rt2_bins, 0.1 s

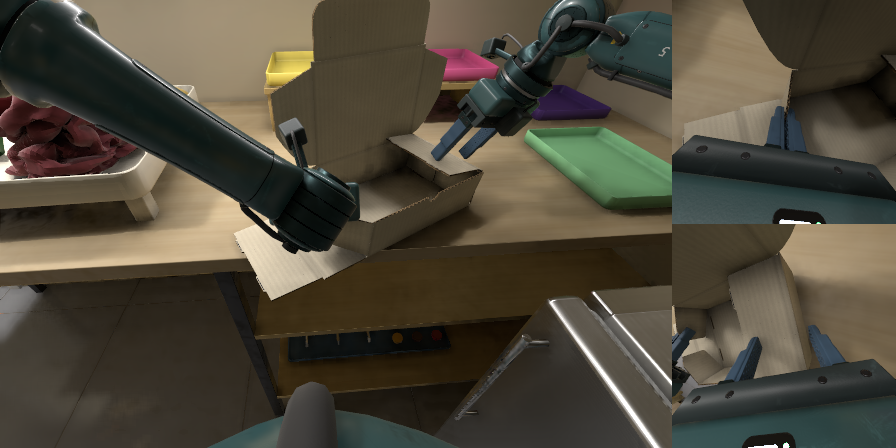R 559 -240 92, 25 37 -90, 44 -87 -23, 66. L 493 2 50, 82 1 -57, 2 -100 0, 2. Base. Head -4 42. Camera 112 -6 339, 74 -5 -67, -7 -100 0

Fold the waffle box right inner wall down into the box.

0 129 129 126 128 127 129 113 128 128 128 128 128 128 255 128 128 128 128 128
